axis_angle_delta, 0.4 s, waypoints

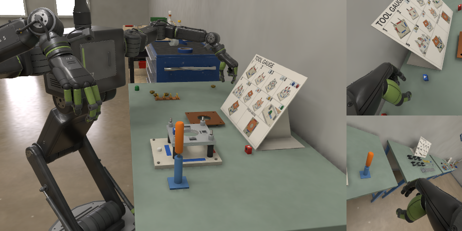R 429 -329 246, 0 0 -100, 100 -8 0, 41, tips 15 19 124, 24 75 125, 6 75 126, -10 40 66, -21 39 60. L 338 613 113, 0 -1 -100, -100 -9 0, 19, tips 14 -23 124, 15 -71 126, 6 -44 74, -10 -40 66, -21 -39 59. Base. Camera 1002 -747 517, -55 75 -37, 80 60 2

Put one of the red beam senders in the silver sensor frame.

right position: 0.0 0.0 0.0; rotation: 0.92 0.35 -0.20 0.1; gripper: 4.1; thumb: 0.0 0.0 0.0; index: 0.0 0.0 0.0; middle: -0.1 0.1 0.0; ring: 0.0 0.0 0.0; little: 0.0 0.0 0.0
left position: -2.3 11.6 -1.0; rotation: 0.00 0.02 1.00 26.4; gripper: 1.9; thumb: 0.0 0.0 0.0; index: -0.1 0.0 0.0; middle: 0.0 0.0 0.0; ring: 0.0 0.0 0.0; little: 0.0 0.0 0.0
base: 0.0 0.0 0.0
